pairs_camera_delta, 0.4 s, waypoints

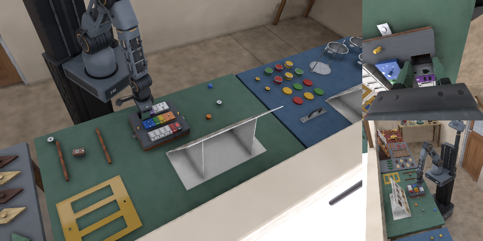R -175 -38 1119, -6 62 78, -47 -71 53, 44. Base. Camera 919, 6 -62 -78

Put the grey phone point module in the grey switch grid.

position x=+1 y=+1 z=+1 rotation rx=+0.2 ry=+0.1 rz=-0.1 grip=+20 | base forward=+0 left=+0 turn_left=+0.0
